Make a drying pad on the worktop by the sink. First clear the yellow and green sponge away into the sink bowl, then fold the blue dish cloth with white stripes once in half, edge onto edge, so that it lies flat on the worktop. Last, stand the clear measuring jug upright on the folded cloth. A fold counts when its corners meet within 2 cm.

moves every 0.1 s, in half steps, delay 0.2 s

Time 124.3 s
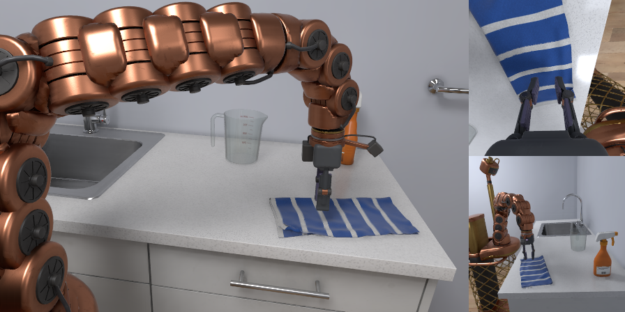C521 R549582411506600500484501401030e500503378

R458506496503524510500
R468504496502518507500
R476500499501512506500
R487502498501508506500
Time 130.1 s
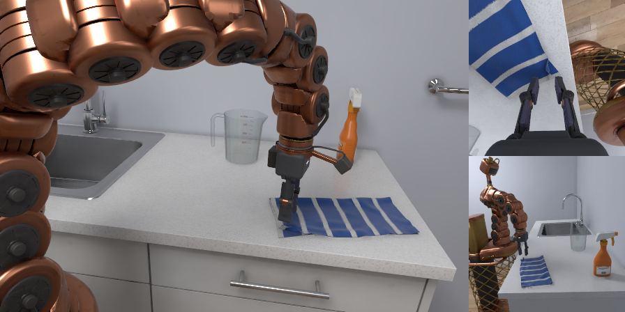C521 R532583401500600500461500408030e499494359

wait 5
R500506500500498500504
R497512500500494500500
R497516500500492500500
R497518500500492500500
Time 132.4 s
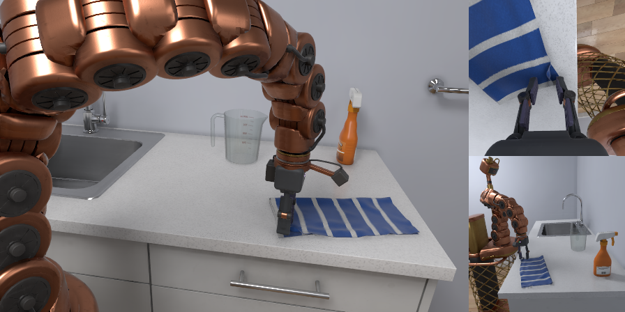C521 R531590401500600500471500404034e500498359

hold
hold
hold
hold
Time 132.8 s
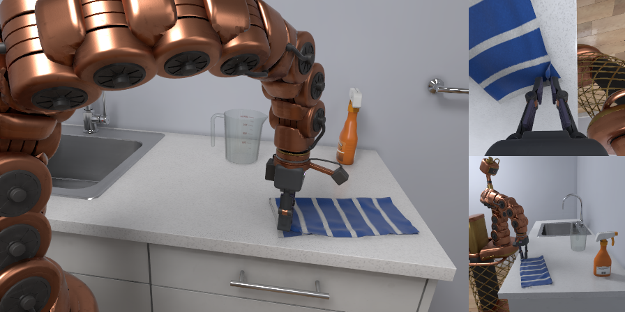C521 R531590401500600500471500404015e500497359

hold
hold
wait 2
R500496500
R501494498
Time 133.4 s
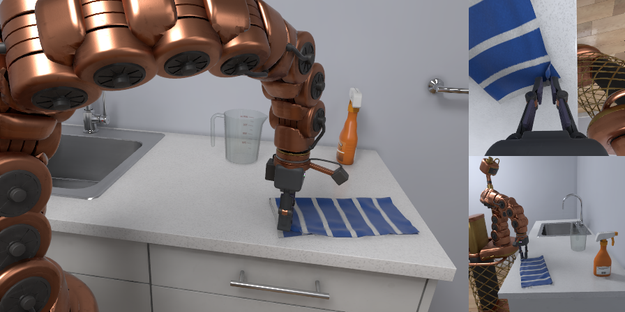C521 R531590401500600500471500404015e500497359

hold
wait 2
R500500500500500500495
hold
hold
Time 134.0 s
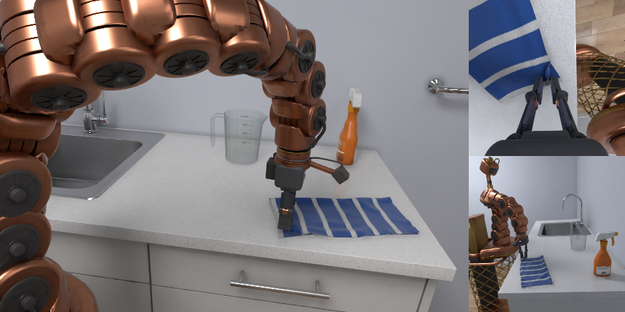C521 R531589401500600500471500404015e500497359

hold
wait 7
R500500500500500500490
hold
hold
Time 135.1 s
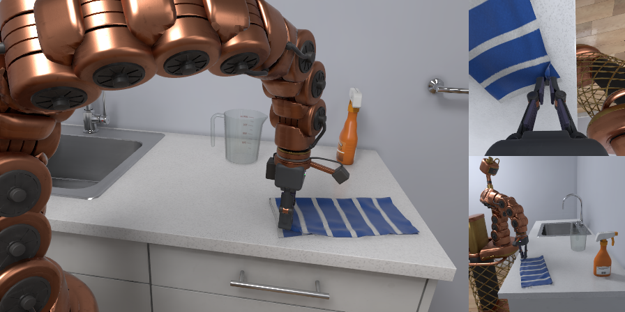C521 R531589401500600500471500404010e500497359

hold
hold
R499500502
hold
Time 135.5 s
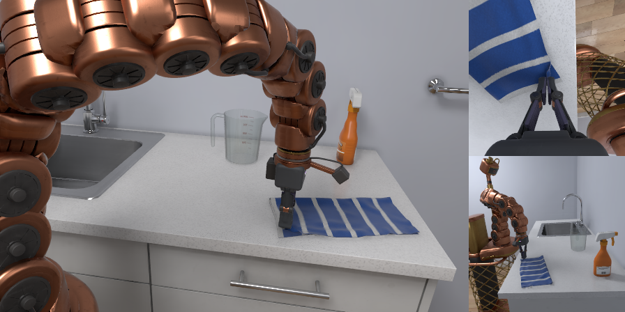C521 R531589401500600500471500404002e500497359

hold
hold
hold
hold
hold
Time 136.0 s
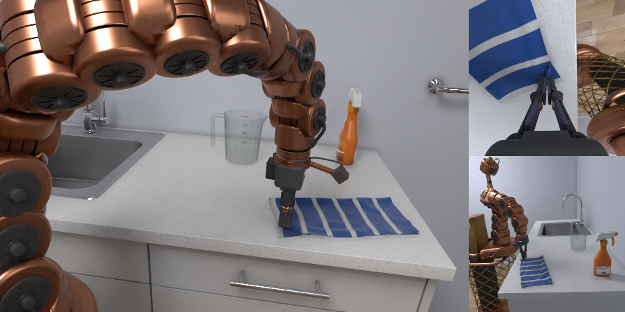C521 R531589401500600500471500404001e500497359

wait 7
R500500497
R499500494
R500500493
R499500494
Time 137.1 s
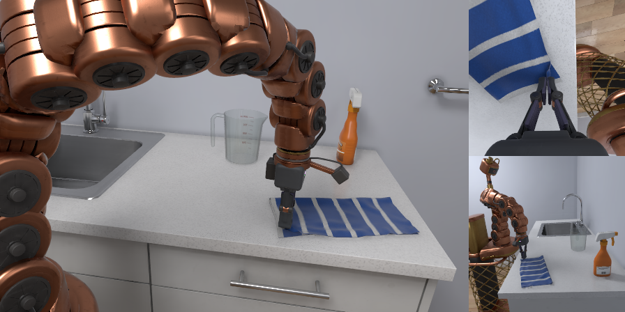C521 R531589401500600500471500404001e500497359

hold
hold
hold
R500500500500500500528
hold
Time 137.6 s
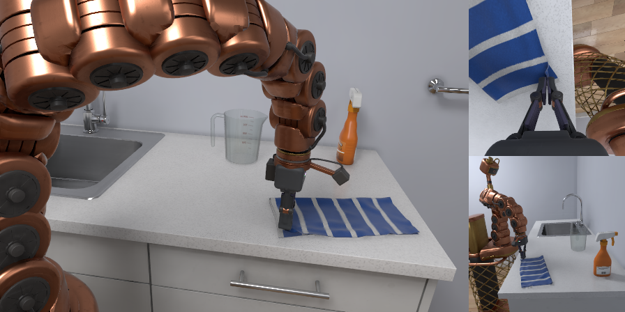C521 R531589400500600500471500404001e500497358

hold
hold
hold
hold
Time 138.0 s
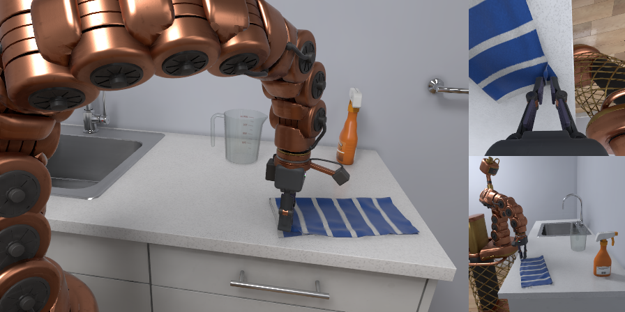C521 R531589400500600500471500404013e500497358

hold
hold
R500492500
R500484500
R500478500
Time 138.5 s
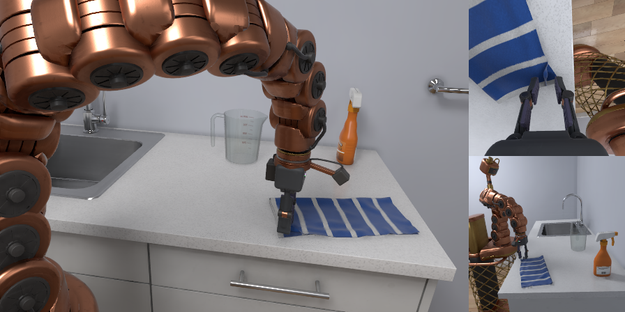C521 R531589400500600500471500404030e500497358

R502476504
R504478511500502500500
R508484516500504500500
R512492521500508500500
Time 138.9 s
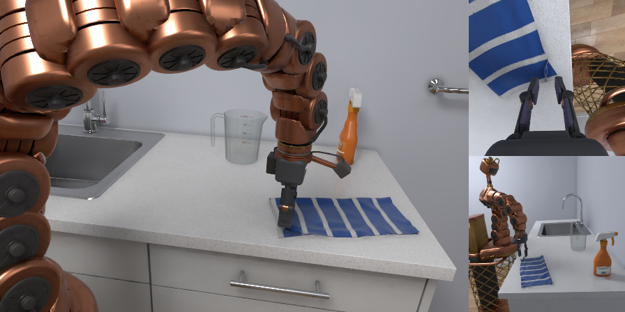C521 R531585400500600500471500404030e499495358

R514498525500510500500
R514500528498508499500
R514500528498508499500
R513502522500506500500
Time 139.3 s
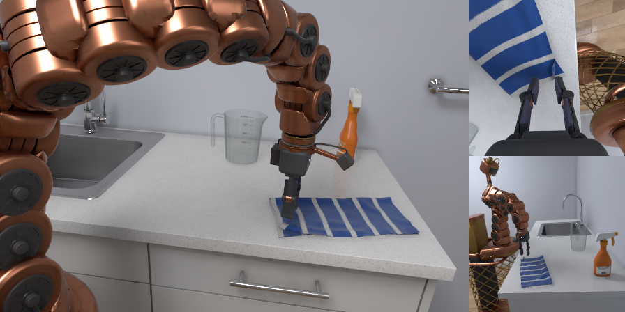C521 R533583404500600500466500406030e499494363

R509502514500506500500
R504500508
hold
hold
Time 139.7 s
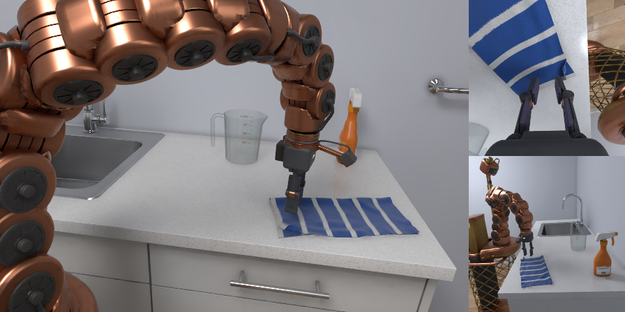C521 R536583409499600500462500407030e500495369

hold
R501506498
R503512500
R504516501
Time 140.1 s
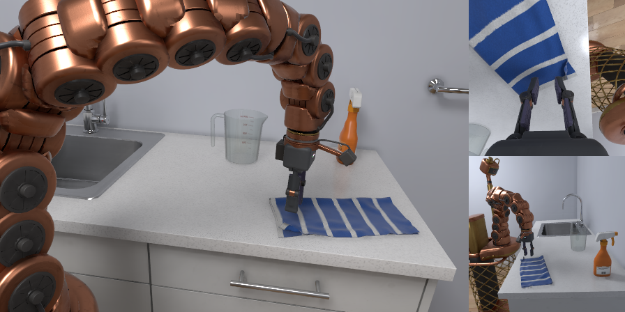C521 R536583410500600500461500408030e500495369

R504518501
R503516500
R501512496
R497508490
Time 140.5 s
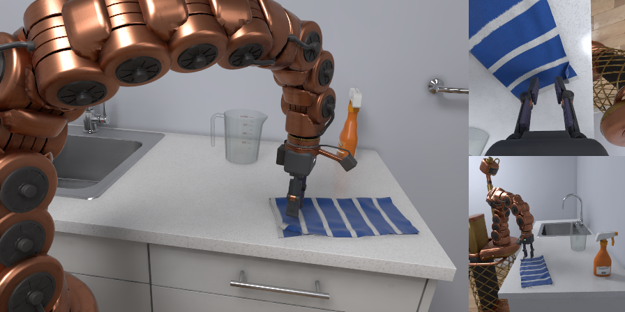C521 R537585410500600500461500408030e501497370

R495504486
R495502484
R493500482
R493500482
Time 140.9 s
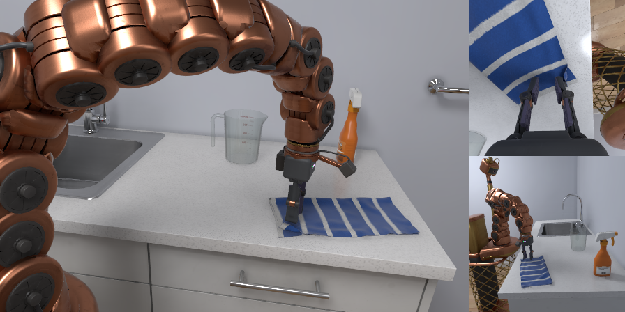C521 R536588408500600500462500408030e502497368

R493502482
R493506485e499508477
R492506487
hold
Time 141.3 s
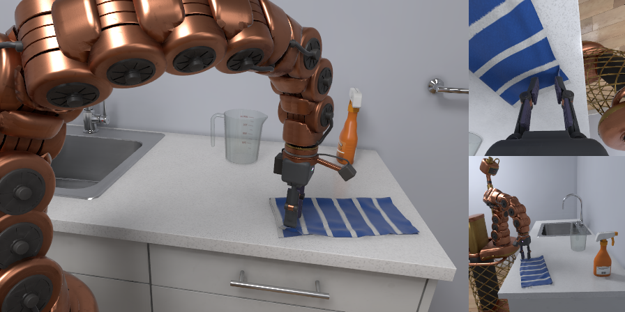C521 R535588405500600500461500408030e501497364

R498502499500500500500
R500500500
hold
hold
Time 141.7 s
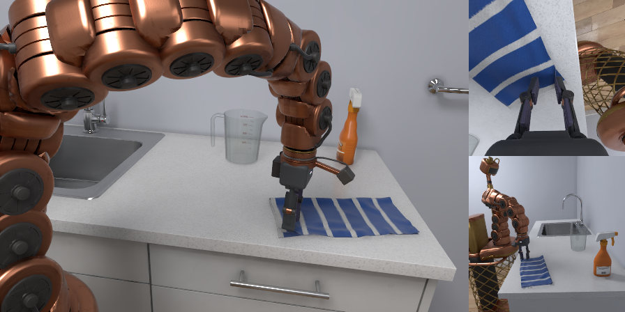C521 R534589403500600500461500408030e501498362

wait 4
R499502494
R497504490
R498508493
R500510497
